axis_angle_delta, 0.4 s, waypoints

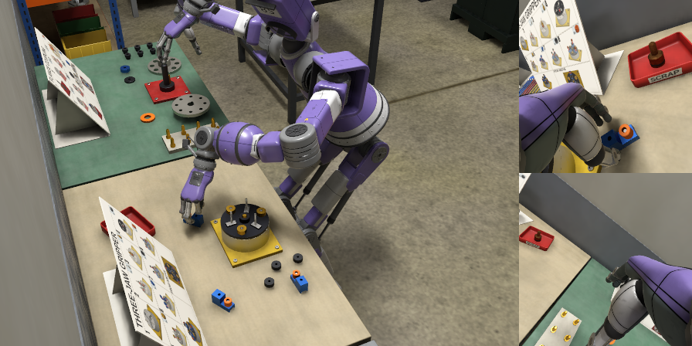R 422 -156 332, 0 0 -100, 100 0 0, 96, tips 15 -12 123, 21 106 124, 4 106 125, -13 107 122. L 553 238 48, 0 0 -100, -76 -66 0, 44, tips 15 -17 125, 24 -74 126, 6 -77 125, -10 -40 66. Base. Camera 888 1447 1211, -32 -70 -64, -90 43 -2

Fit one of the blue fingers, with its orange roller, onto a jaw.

left position: 0.0 0.0 -1.7; gripper: 4.2; thumb: 0.0 -0.1 0.0; index: -0.1 -0.1 0.0; middle: 0.0 0.3 -0.1; ring: 0.0 0.0 0.1
base: 0.0 0.0 0.0
